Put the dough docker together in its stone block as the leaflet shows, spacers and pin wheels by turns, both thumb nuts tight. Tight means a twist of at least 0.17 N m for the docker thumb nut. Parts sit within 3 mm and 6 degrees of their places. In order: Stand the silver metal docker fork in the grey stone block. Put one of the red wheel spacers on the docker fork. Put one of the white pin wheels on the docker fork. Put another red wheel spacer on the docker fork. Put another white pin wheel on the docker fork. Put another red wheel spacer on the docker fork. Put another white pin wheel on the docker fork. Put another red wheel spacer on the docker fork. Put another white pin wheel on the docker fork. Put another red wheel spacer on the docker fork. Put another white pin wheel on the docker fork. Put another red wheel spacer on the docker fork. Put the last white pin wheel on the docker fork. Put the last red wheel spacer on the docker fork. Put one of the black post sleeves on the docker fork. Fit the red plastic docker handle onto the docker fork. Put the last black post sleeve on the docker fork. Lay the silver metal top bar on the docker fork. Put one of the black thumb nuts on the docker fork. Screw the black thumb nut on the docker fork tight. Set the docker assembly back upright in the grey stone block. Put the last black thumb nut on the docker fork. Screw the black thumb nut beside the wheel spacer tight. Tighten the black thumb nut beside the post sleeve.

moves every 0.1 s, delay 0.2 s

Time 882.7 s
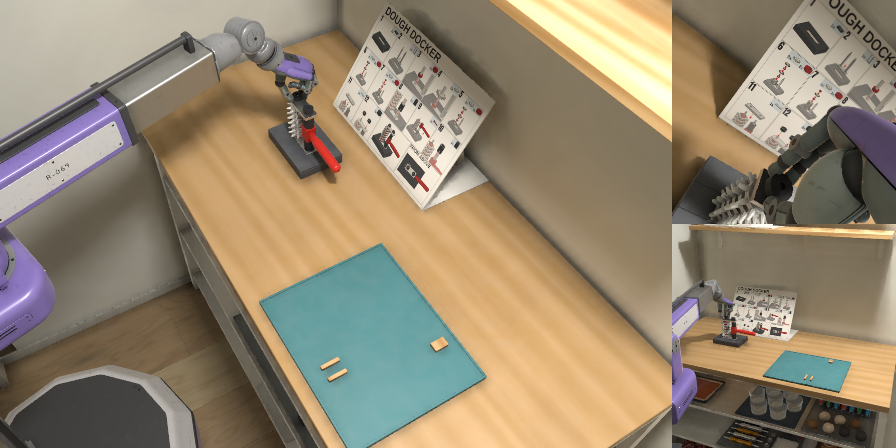C552 R474759545500600499592500539016t512531622i523561622m506563623r492528566l483530558e432710513

hold
Rt510539478
Rt510535482i494483494m499481491r499500498
Rt511538479i493481493m500479489
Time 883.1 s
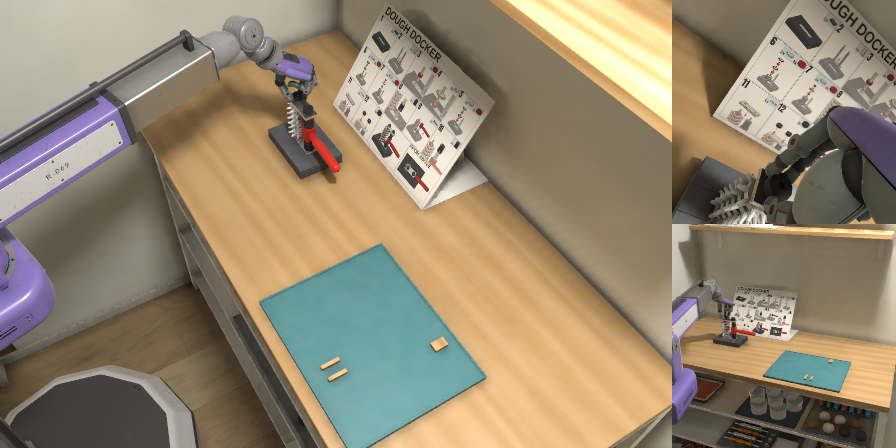C552 R474759545500600499594500534014t512532622i526559622m506563623r492529564l483531557e431710514

hold
Ri496479492r500500499
Ri497475491m505484492
hold
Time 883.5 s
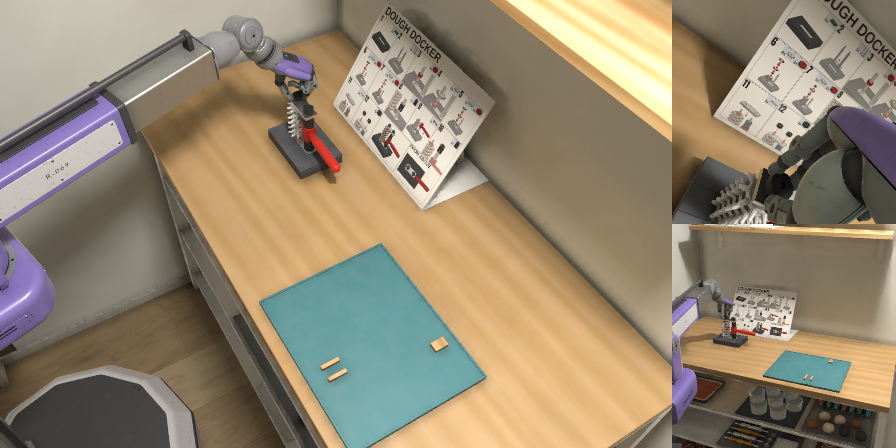C552 R474759545500600499594500535013t512533621i523562623m500559621r492529564l483531556e431710514

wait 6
Rm505483491
R500500498500503500500
R500500498500510500500
R499500498500514500500
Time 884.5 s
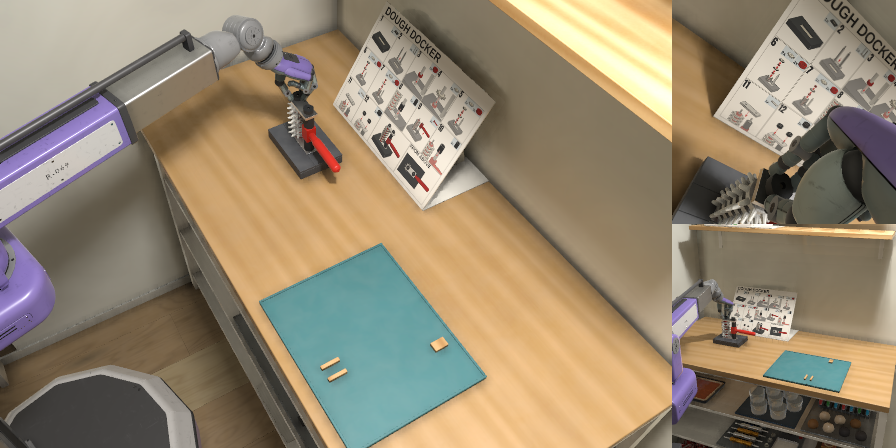C552 R474759545500600499594500535013t513532622i523561623m500559621r492529564l483531556e431710514

R499500499500510500500
hold
R500500498
hold
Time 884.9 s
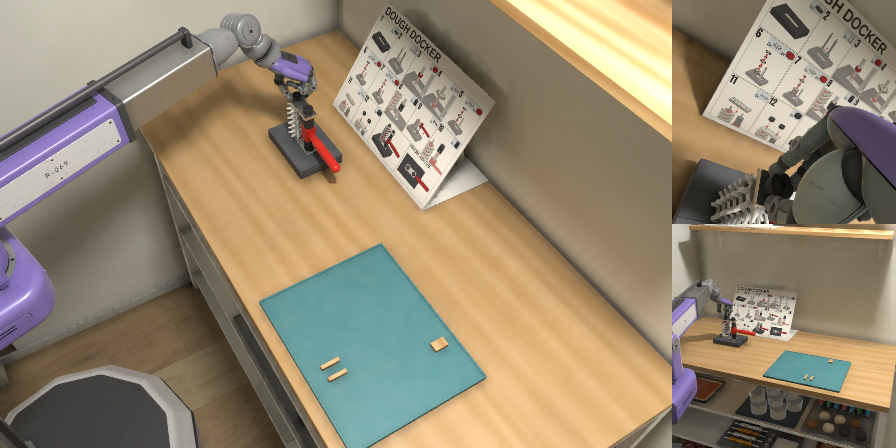C552 R473759545500600499598500522013t512532621i523561623m501559621r492529564l483531556e430710516

hold
Ri497475490
hold
R500500499500501500500
Ri496474489m504482490
hold
Rm502482491
Rm499485493
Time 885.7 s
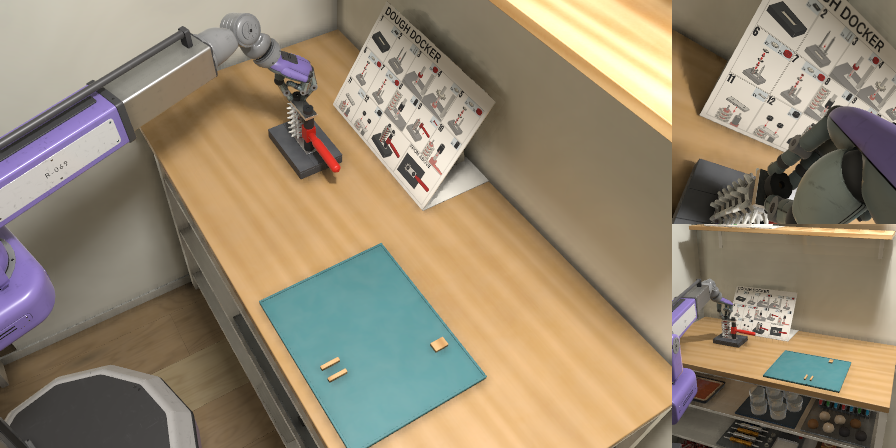C552 R474759544500600499598500521014t513532622i524561623m505561622r492529564l483531556e430710517

Rt506539478m497490495
hold
hold
Ri498472489m499488494
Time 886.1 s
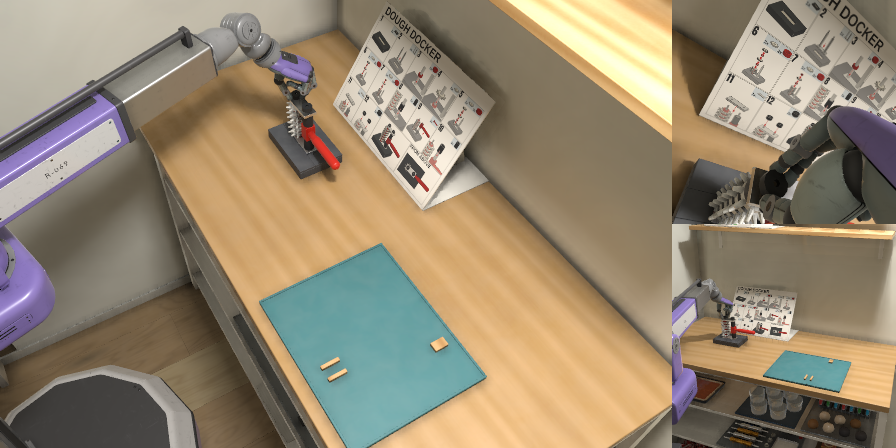C552 R474759544500600499598500521015t516531622i522563623m507559621r492529564l483531556e430710517

Rt504527488i499481494m499492496
Rt501507498i500496499m500498499r500500499
Rt500499500i500501500m500501500r500500501
Rr499500500
Ri499500500m500501500r500500499
Rt500500499i500501500r500500499
Rt500497499i500503499m500504500
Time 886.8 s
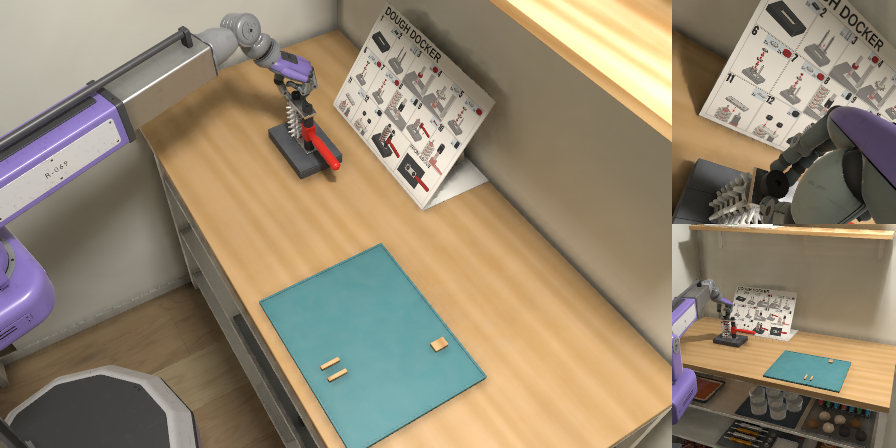C552 R474759544500600499598500520019t515529622i522565623m507561621r492529564l483531557e430710517

Rt500493500i500508500m500510501r500500503l500499504
Rt500493500i501508500m500513501r499501506l500500504
Rt500497500i501504500m500513501l500501507
Ri501501500m500510501l500500505
Rt500501500i501499500m500501501r500502508l500501509
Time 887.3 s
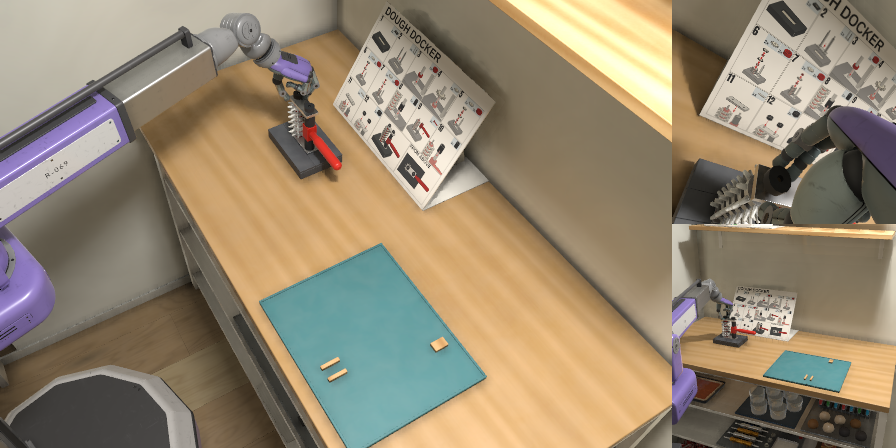C552 R474759544500600499598500521032t515523622i522572623m506569622r492529567l483531559e430710517

Ri501498500m500496500
Rt500501500m500494500r500501504
Ri500499500r500500502
Rl500501501
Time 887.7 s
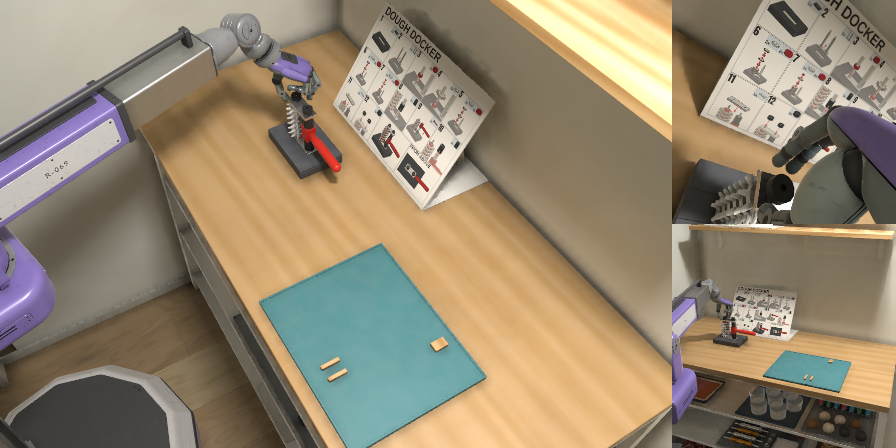C552 R474759545500600499598500521036t515523622i524572623m506575623r491531576l482532568e430710517

hold
Rl500500501
R499498499500495500500
R499497499500487500500
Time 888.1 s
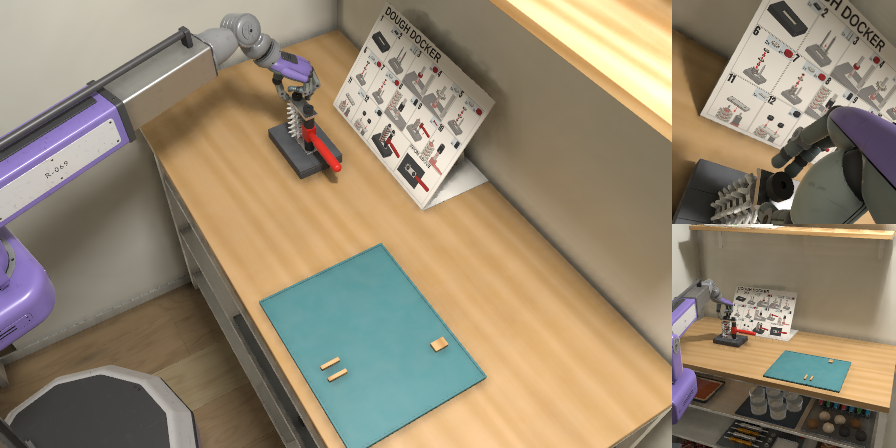C552 R474759545500600499598500521033t515523622i524571623m506571623r491531578l482532570e430710517

R499497499500478500500
R499498499500472500500
R500498498500472500500
R500498498501477500500
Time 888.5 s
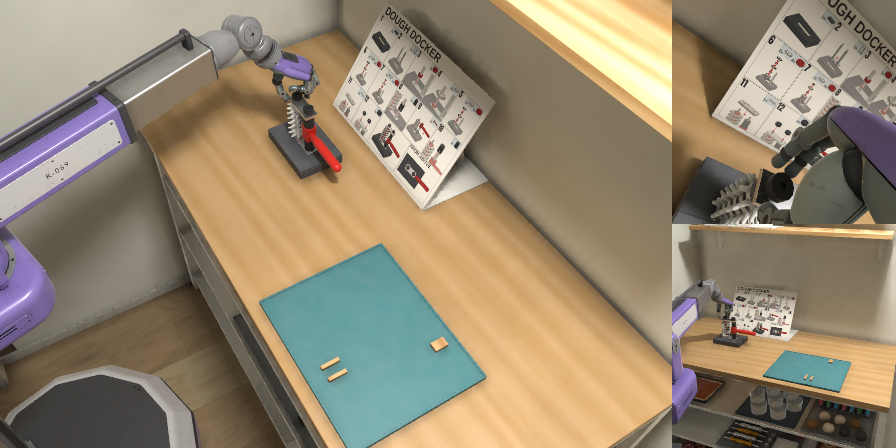C552 R473759545500600499593500537033t515524622i524571623m506571623r491531579l482532571e431710513

R500498498501486500500
hold
R500499499
hold
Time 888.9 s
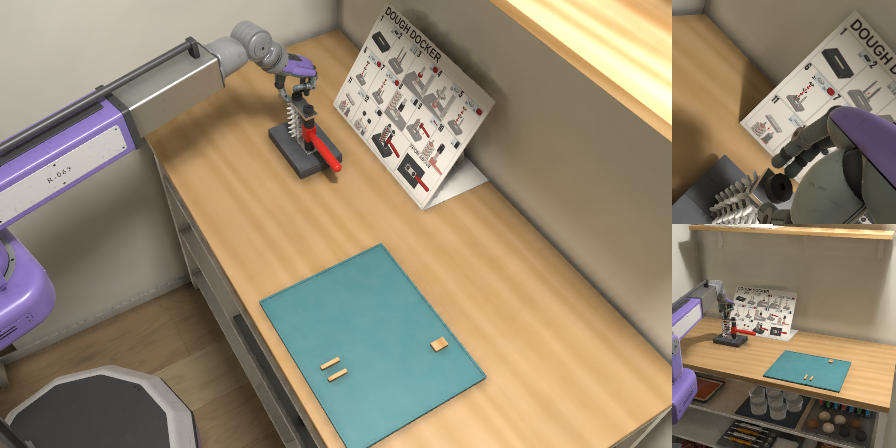C552 R473759545501600499577500564033t515524622i524571623m506571623r491531579l482532571e435709507

hold
Rt500499500i498501500m498502500r500499501
Rr499503505
Ri498501500m498501500r499503505
Rr499503505
Rr499503505
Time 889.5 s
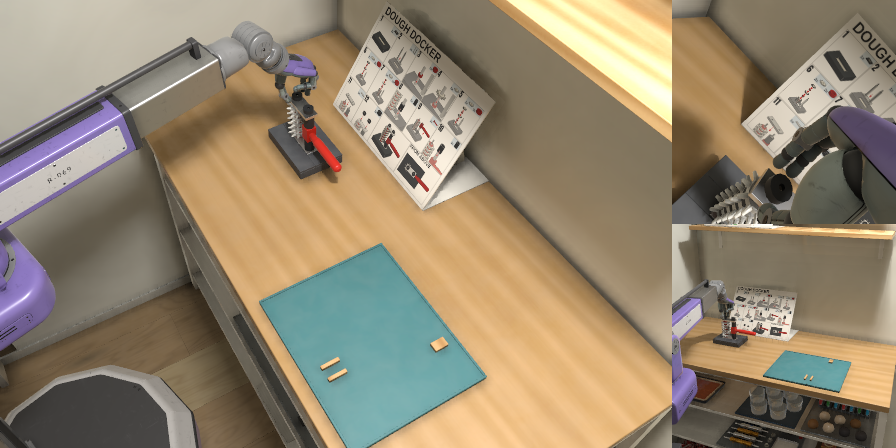C552 R473759545501600499576500564034t515523622i522572623m505573623r491532581l482532571e435710507

Rr499503505
Rr500503505
Rr500503505
hold
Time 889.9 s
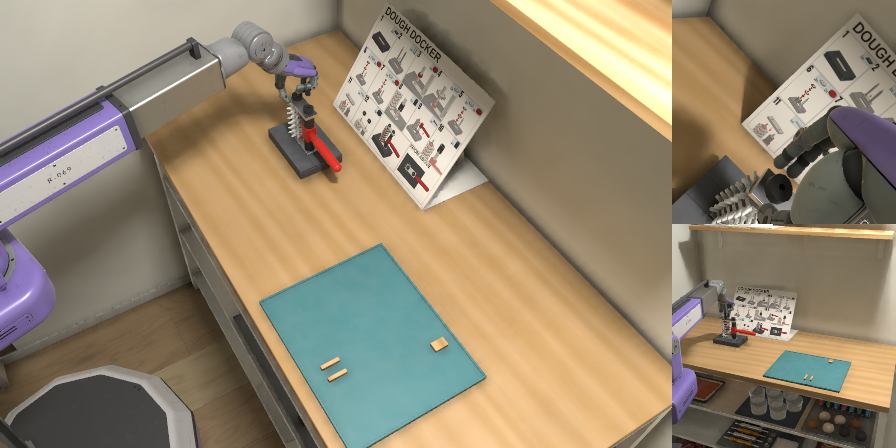C552 R473759545501600499576500564034t515523621i521572623m504573623r490536588l482532571e435710507

Rr500502503
Rr500501503
hold
Rr500500502
R499499499500498500500r500501502
R499499500500496500500r500501502
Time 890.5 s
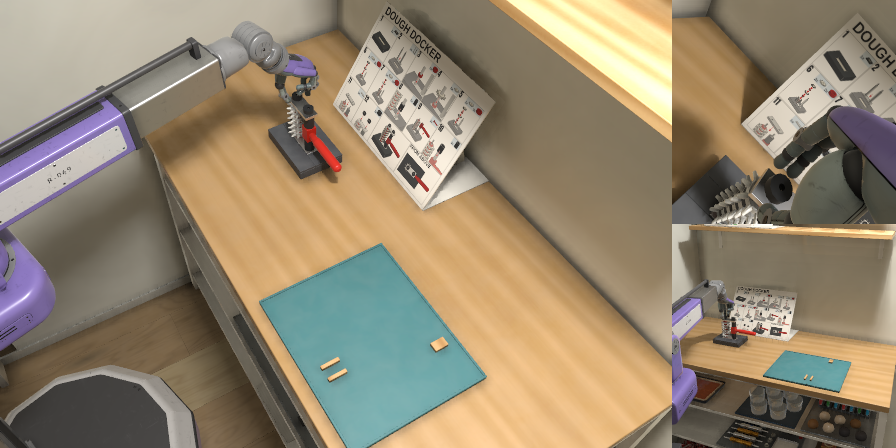C552 R473759545501600499576500564034t515523621i521572623m504573623r490539594l482532571e435710507

R499499500500496500500r500501502
Rr500501502
Rr500500502
Rr500500502
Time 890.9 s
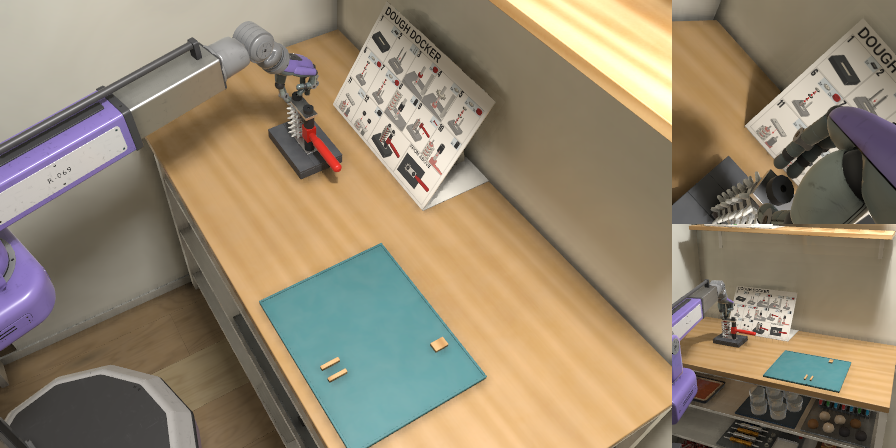C552 R473759545501600499574500568034t515523621i521572623m504573623r490540596l482532571e436710507

Rr500501502
Rr500501502
Rr499501502
Rr499501502
Rr500501502
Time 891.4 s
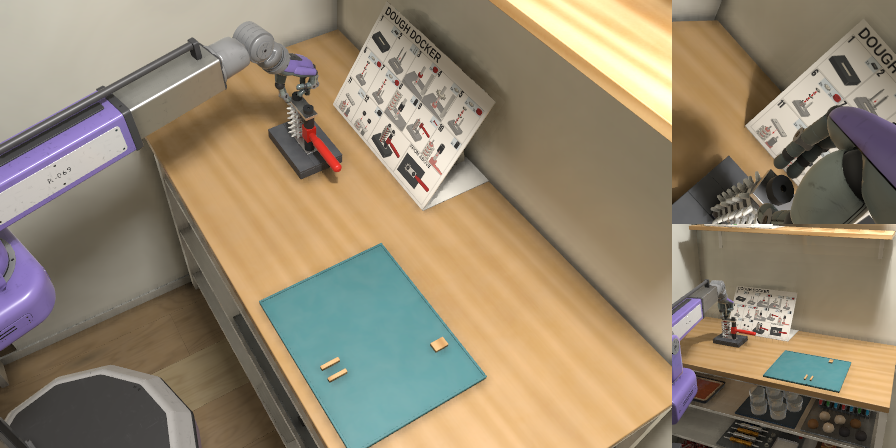C552 R473759545501600499574500568034t515523621i521572623m504573623r490541600l482532571e436710507

Rr500501502
Rt500504500i500497500m500496500r501497500
Rt500508501m499497501r500498500
Ri500497500m499497501r500499501
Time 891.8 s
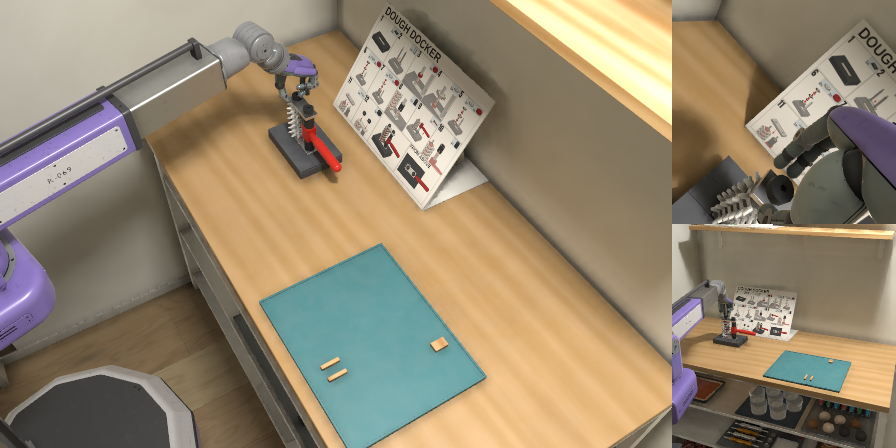C552 R473759545501600499574500568034t515523621i521572623m504572623r489542602l482532571e436710507

Rt501508501i500497500m500497501
Rt501510500i500497500m500497501r500501502
Rt501511499i500497500m500497501r500501502
Rt501514497m500496501
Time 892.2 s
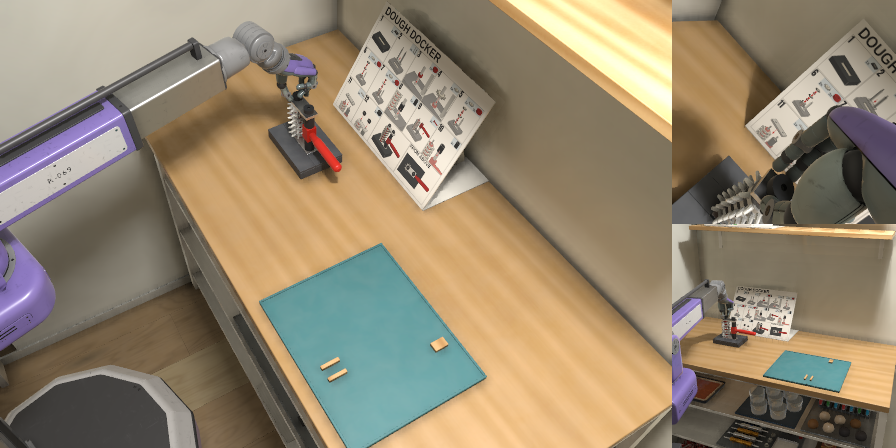C552 R473759545501600499574500568022t516531623i521568623m503568624r490541603l482532571e436710507

Rt501515495i500499500m500496500r500501502
Rt501515495m500496500
Rt501515495i499497500r500501502
Rt501515495r500501502
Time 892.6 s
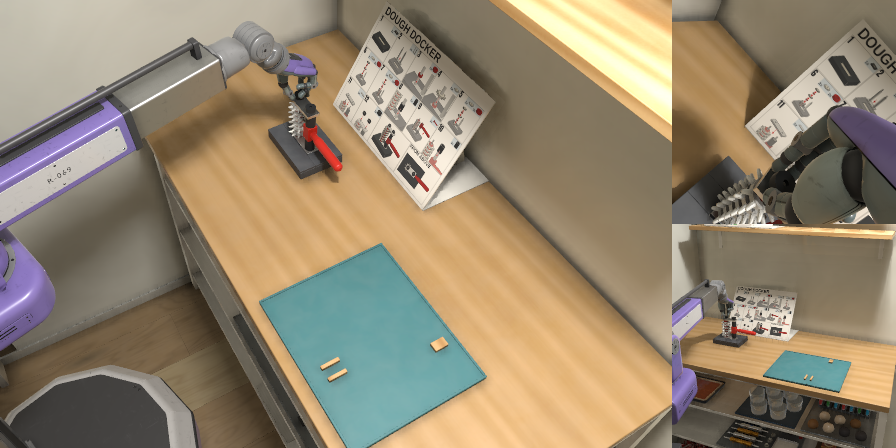C552 R473758545501600499574500568016t516538623i521568623m503570626r489542605l482532571e436709507

Rt500514495i499494499
hold
hold
hold
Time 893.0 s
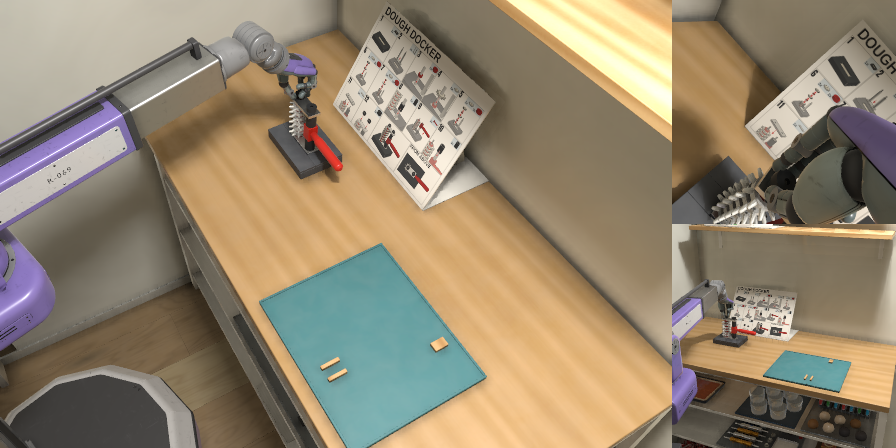C552 R473758545501600499574500568015t515540623i521568623m503572627r489543608l482532571e436709507

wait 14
Rt499490501i500503500m502504499r500502502
hold
Rt500488501i500503500m502504499
Rt499488500i500502500m501503499r500501502
Rt499486500i500501500m500503499
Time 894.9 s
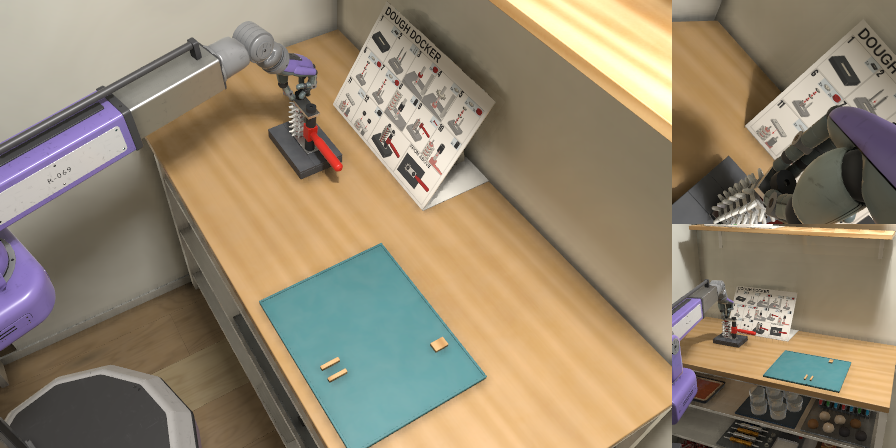C552 R473759545501600499574500568023t514534623i521570623m504574626r489544609l482532571e436710507

Rt498489499m499501499r499501502
Rt498496499m499499499r499502502
Rt499502499
Rt500504499m500498499r500502502
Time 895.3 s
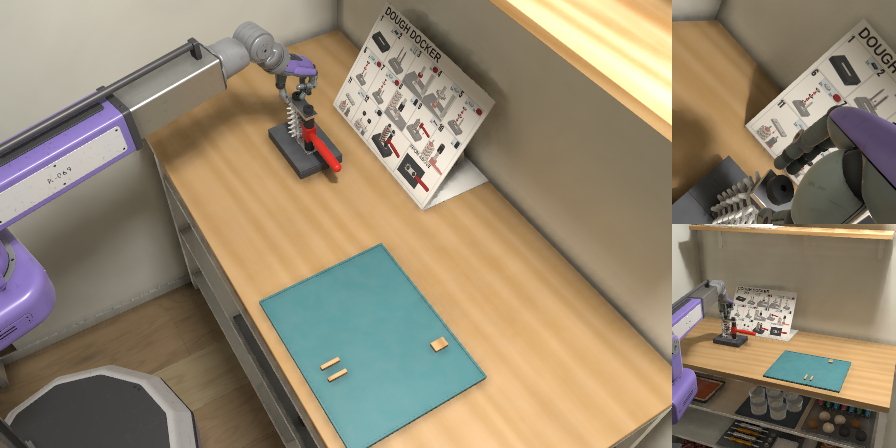C552 R473759545501600499574500568041t513518623i521572623m504578625r489546611l482532571e436710507

Ri500501500m500498499r500502502
Rm500498499
Rr500502502
hold
Rr500502502
Rr499502502
Rr499502502
Rr499503502
Rr500503502
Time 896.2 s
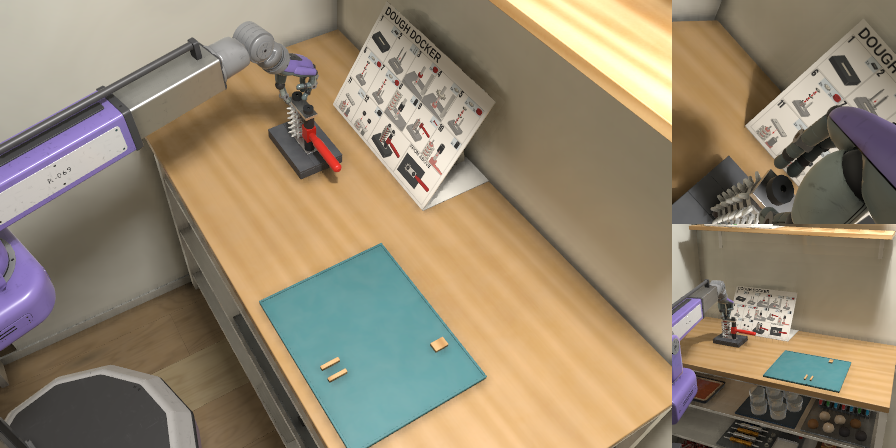C552 R473759545501600499574500568037t513521622i521573623m504574623r488552617l482532571e436710507

R500499498500496500500t502501500i503498500m502499500r503483481
R501499497500489500500t503506499i503496499m502497499r504478459l500500499
R501499496501483500500t502501500i502499500m502499500l500501500
R501499497501481500500t501501500m501498500r501495481
R500499498500484500500r500499495l500500501
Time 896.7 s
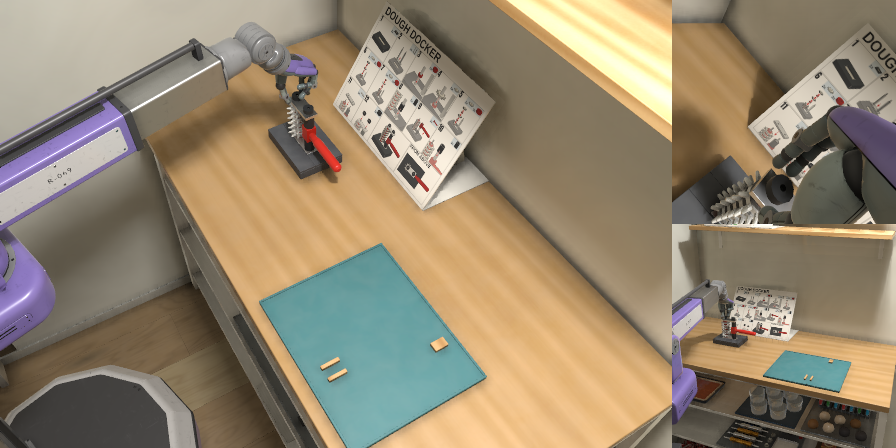C552 R473759545501600499569500572034t514523622i523571623m505573623r490536600l482532571e437710505

R500499499500491500500r500500498
Rr500500498
hold
hold
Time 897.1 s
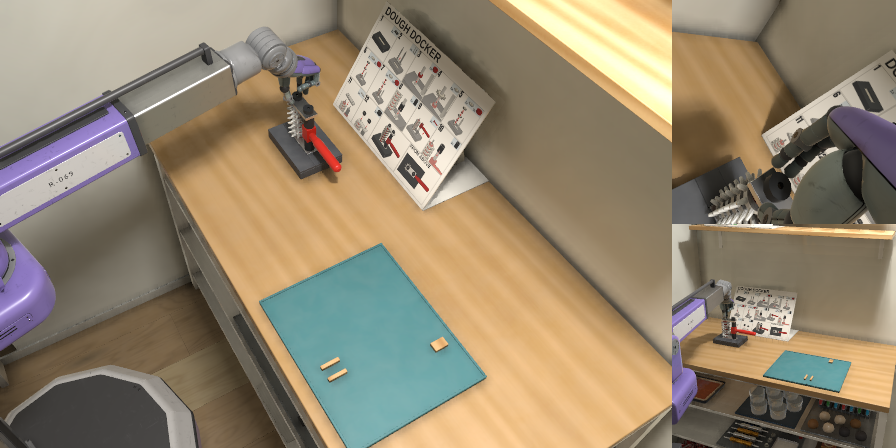C552 R473759544501600499552500585033t515524622i524572623m506571623r491531580l482532571e442710503

Rt500503500i500494500m500497500
Rt500505500i500492500m500495500
Ri500491499m500495500
Rt500504500i500492499m500495500
Rt500504500i500494499m500495500
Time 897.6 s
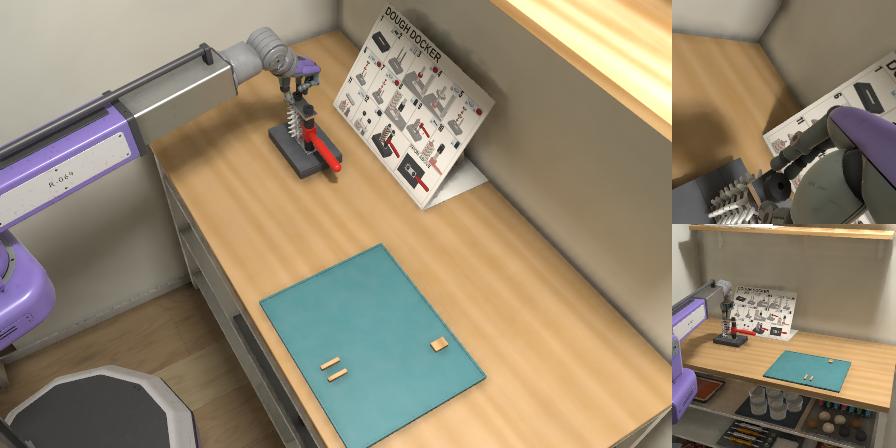C552 R473759544501600499552500586027t515526622i524567623m506569623r491532579l482532571e442710503

Rt500499500i500501500m500495500
Rm500494500
Rt501514495i499492498m500494497r500499497l500500499
Rt503528489i498485496m499489494r500499496l501499496
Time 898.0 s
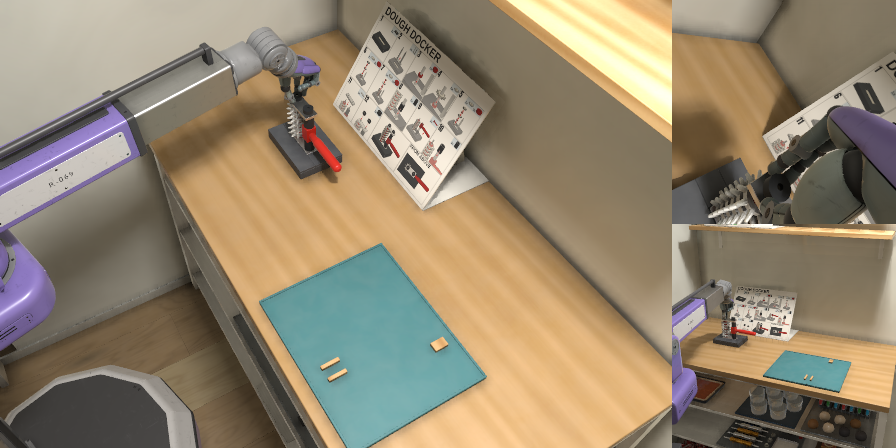C552 R473759545501600499552500585020t515528622i524562623m506563623r491532579l482532571e442710503

Rt502523492i498489497m499492495r500499496l502499496
R500498499500503500500t502523492i498489497m499490496r500499496l502499496
R500498499500509500500t503526489i497486496m499487494r500499496l502500496
R499498499500515500500t503528488i497485495m500486494r500499496l501499496
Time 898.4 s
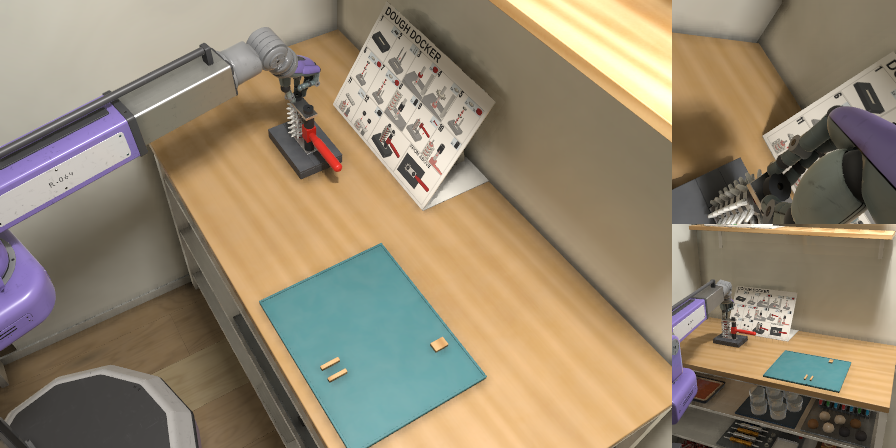C552 R473759544501600499552500585016t515530621i524561623m506562623r492531576l483531567e442710503

R499498499500517500500t504527488i497484495r500499496l501499496
R500499499500517500500r500499496l500499496
R500499499500517500500t507528488i498486496m499485493r500499496
R499499498500514499500r500499496l500500498
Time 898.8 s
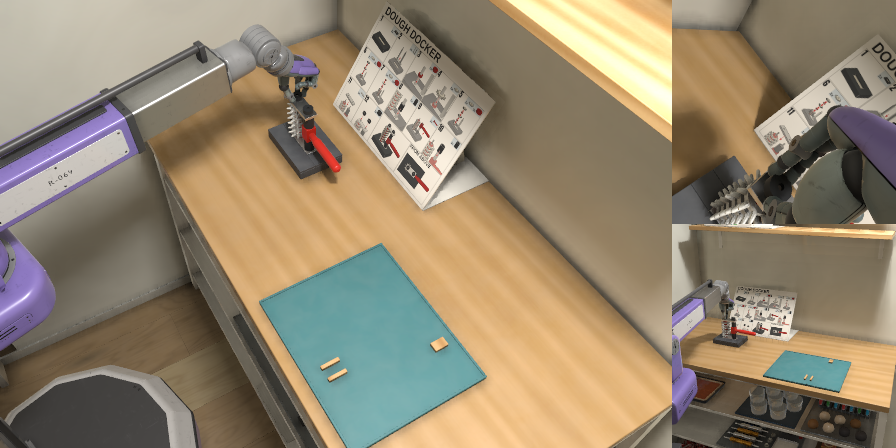C552 R473759545501600499566500575016t512531622i523560622m507563623r492530572l484530562e439710504

R500498498500508499500t510531485i497485495m498483492r500499496l501501498
R500499498500501500500t512535481i496484494m498480490r500500496
R500499499500494500500t513538478i496482493m498478488l500501499
R499499498500490500500t513538479r500500497
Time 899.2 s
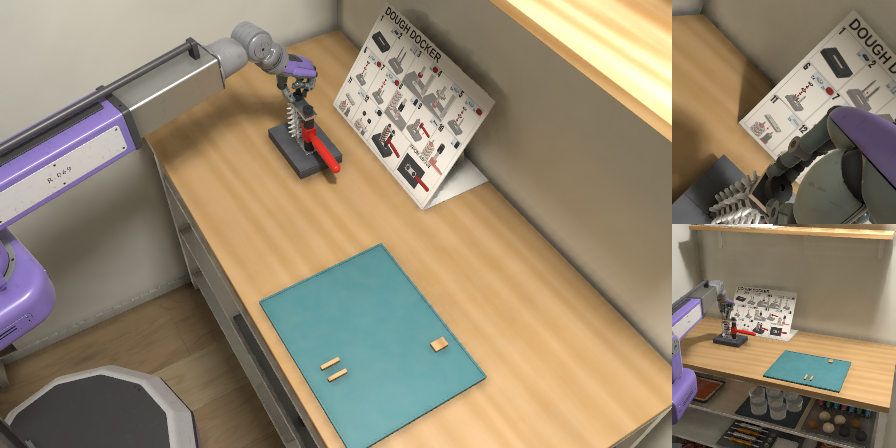C552 R474759544501600499579500562015t510531621i524559622m507563623r492528568l483530558e435710507

R500499498500488500500t513538479r500500497
R500498498500490500500t512536480i495478492m503482491
Ri495476491m505486493
hold
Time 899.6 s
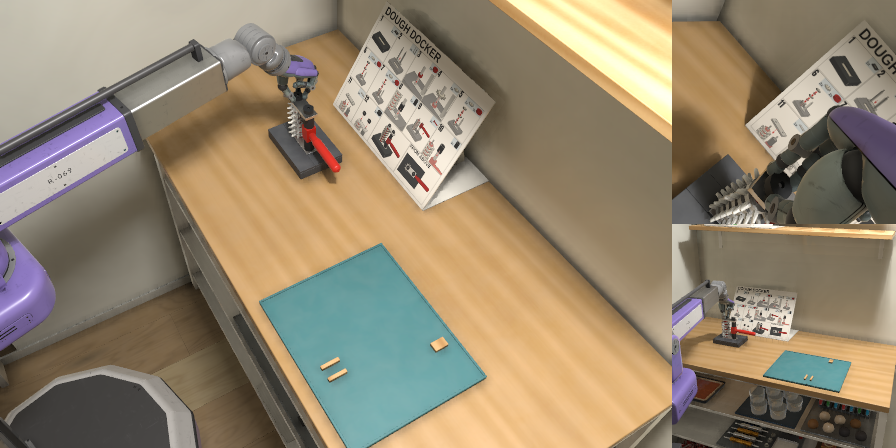C552 R474759544501600499571500571012t513533621i525561623m500559621r492528565l483531557e437710505

R500499499500500500500
hold
R499499499t504537479m499487493
Rt503531486i502477493m499489495
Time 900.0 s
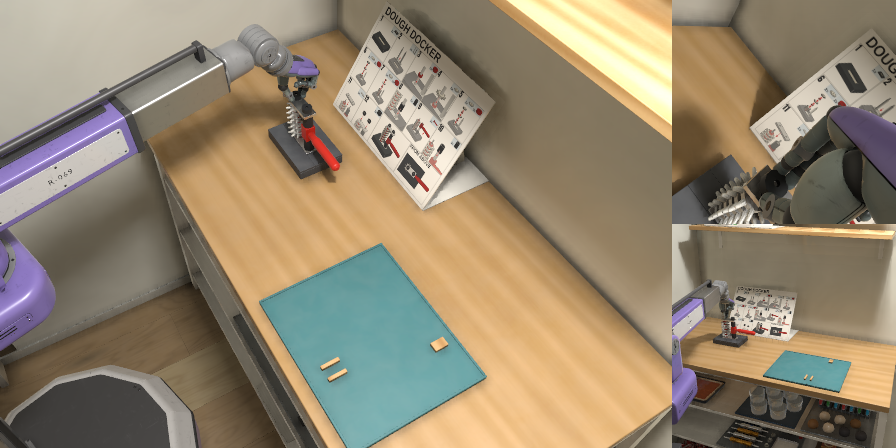C552 R474759544501600499567500574015t517531621i519564623m506558621r492528565l483531557e438710504

Rt501512496i501491498m500496498r500500499
Rt501500500i499500500m501501500r500500501l500500501
Rt501500500i496501500r499500500l500500499
Rt501500500i498501500m501501500r500500499l500500499
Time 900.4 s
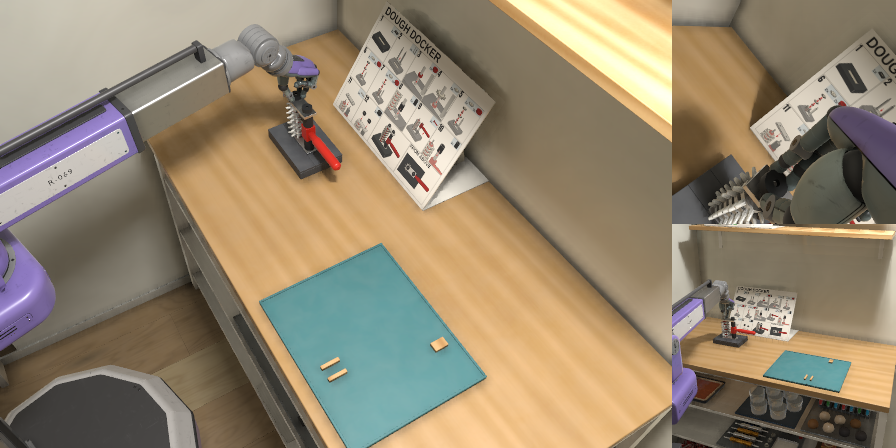C552 R474759544501600499567500574015t517531622i523564623m505558621r492528565l483531557e438710504

Rt501500500i499501500r500500499l501500500
Rt500498499i499502500m500503500l500500501
Rt500494499i500508500m500508500r500500503l500500504
Rt498493500i502511500m500512501r500501506l500500505
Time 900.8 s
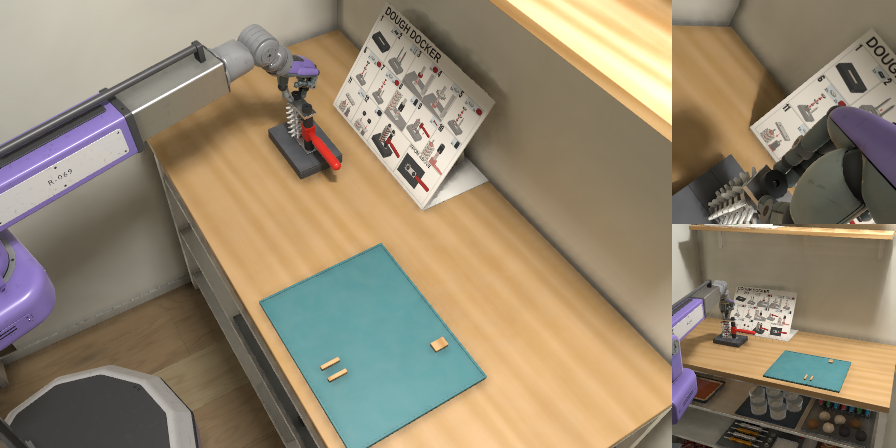C552 R474759544501600499567500574020t518528622i519566623m506560622r492528565l483531556e438710505

Rt498496500i502506500m501512501l500501509
Rt498499501i504501500m501505501r499503506l500500505
Rt499501500i503496499m500500501r499502505l500500506
Rm500498500r499502504l500500505
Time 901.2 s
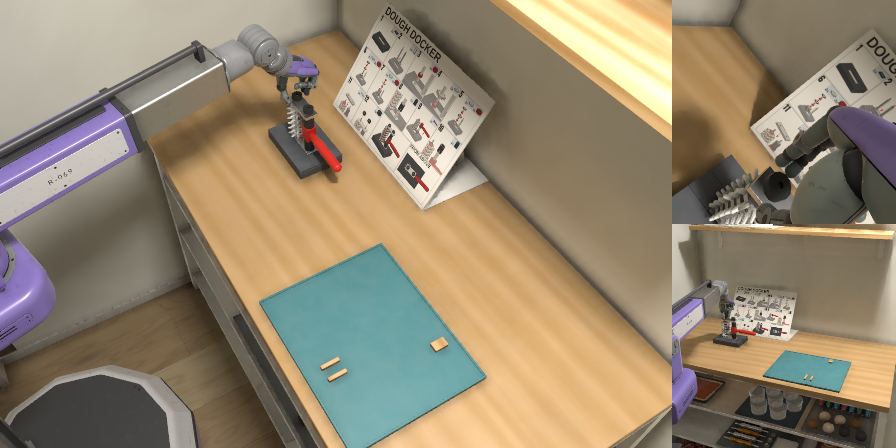C552 R473759544501600499567500574037t516522622i520575624m506573622r492529571l483531563e438710505

Rr500501503
Ri501499500r500500502
Rl500501502
Rr500500501l500501502
hold
R500495499l500501502
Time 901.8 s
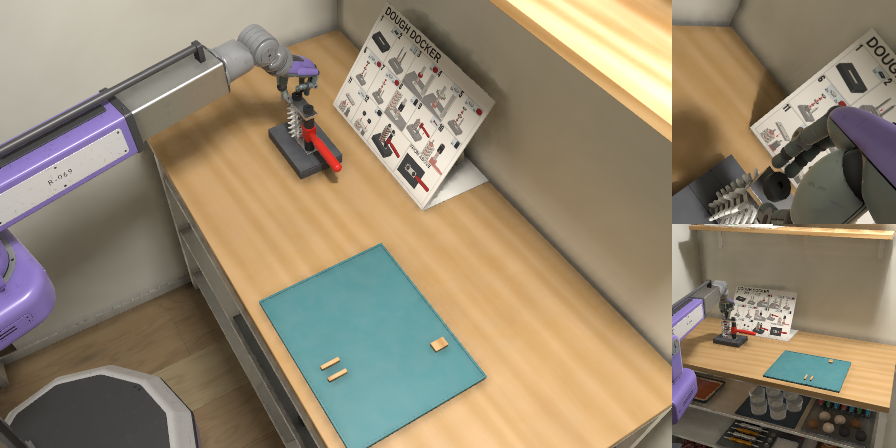C552 R474759544501600499567500574033t515523622i524571623m506571623r491531578l482532569e438710505

R500489499
R499484499500499499500
R499483498499499497500
R498487499497497494500
R498493500495496490500
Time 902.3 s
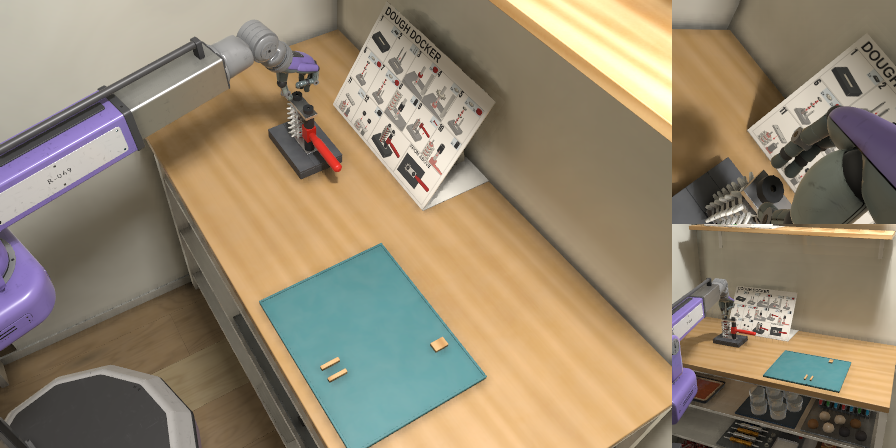C552 R474755544502600499567500574033t515523622i524571623m506571623r491532578l482532570e438707505

R497497500494495487500
R497498500494495486500
R497499500493494486500
R497499500493494486500
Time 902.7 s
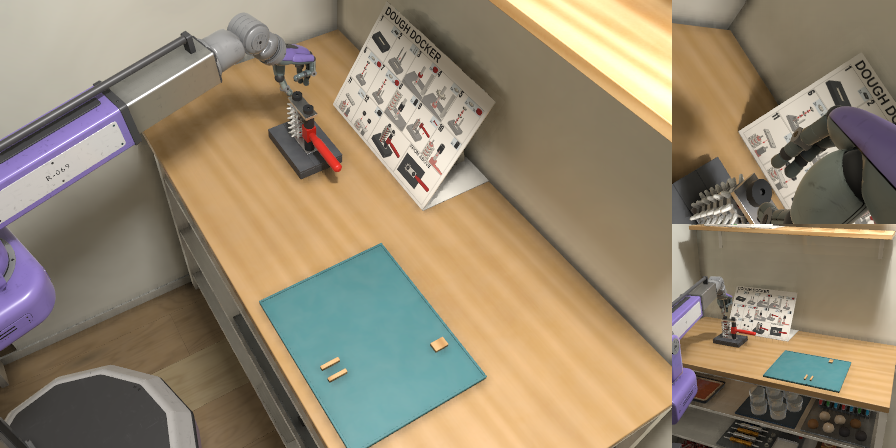C552 R473752544514599494563496578033t515523622i524571623m506571623r491532578l482532570e433705506

R498499499494494486500
R497499499494494486500
R497499499494494486500
R498500499494495486500
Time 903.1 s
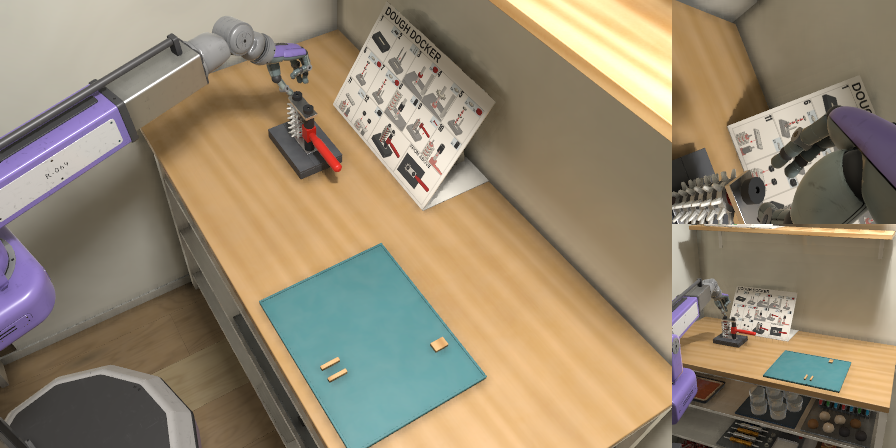C552 R473752544534593487555491583033t515523622i524571623m506571623r491532578l482532570e426708507

R498500499494495486500
R497500500493494486500
R497500499493494486500
R498501499494495486500
